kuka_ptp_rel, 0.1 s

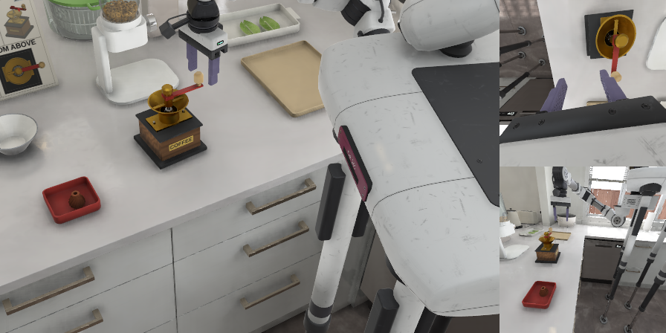R joints 6 116 -78 97 117 -98 152, 561 357 269, 1 1 -100, 84 55 1, 60. Torso joints 680. Camera -622 502 1116, 71 -16 -69, -18 -98 5

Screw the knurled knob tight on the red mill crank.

PTP_REL {A1 1.36, A2 0.47, A3 1.01, A4 1.64, A5 0.92, A6 0.09, A7 0.64}
